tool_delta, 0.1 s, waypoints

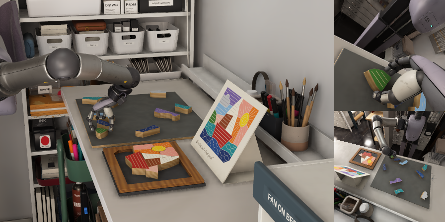R -217 641 1714, 0 100 -1, -98 0 21, 46, tips 13 10 104, 20 69 106, 5 69 105, -9 34 55. Base. Camera 675, 0 32 95, 100 0 0

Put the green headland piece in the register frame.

R500500505499499499501t500500500i500499500m500500500r500500499 B500499500
